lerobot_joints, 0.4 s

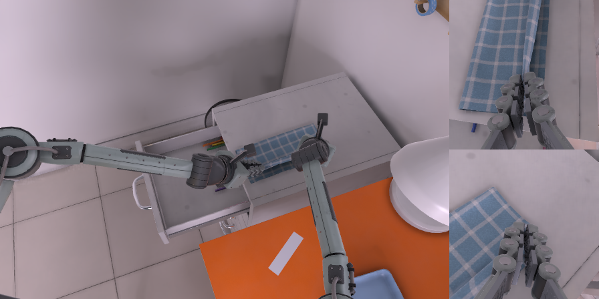R joints 94 24 -108 53 -110 45 49, 885 -224 155, 70 -8 -71, -10 -99 0, 2. L joints 108 9 -123 81 -110 33 64, 734 -88 157, 63 -33 -71, -47 -88 0, 2. Torso joints 158. Camera 296 -208 962, 48 24 -85, 43 -90 -1
{"right_j1.pos": 94.2, "right_j2.pos": 24.0, "right_j3.pos": -107.9, "right_j4.pos": 52.6, "right_j5.pos": -110.1, "right_j6.pos": 44.7, "right_j7.pos": 49.1, "right_grip.pos": 2, "left_j1.pos": 108.1, "left_j2.pos": 9.5, "left_j3.pos": -123.1, "left_j4.pos": 80.9, "left_j5.pos": -110.1, "left_j6.pos": 33.0, "left_j7.pos": 64.1, "left_grip.pos": 2, "t1.pos": 158.4}

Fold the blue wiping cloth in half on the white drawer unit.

{"right_j1.pos": 93.0, "right_j2.pos": 24.7, "right_j3.pos": -108.4, "right_j4.pos": 53.5, "right_j5.pos": -111.5, "right_j6.pos": 43.5, "right_j7.pos": 50.5, "right_grip.pos": 4, "left_j1.pos": 106.4, "left_j2.pos": 9.0, "left_j3.pos": -123.3, "left_j4.pos": 81.1, "left_j5.pos": -113.4, "left_j6.pos": 33.0, "left_j7.pos": 66.9, "left_grip.pos": 5, "t1.pos": 158.5}
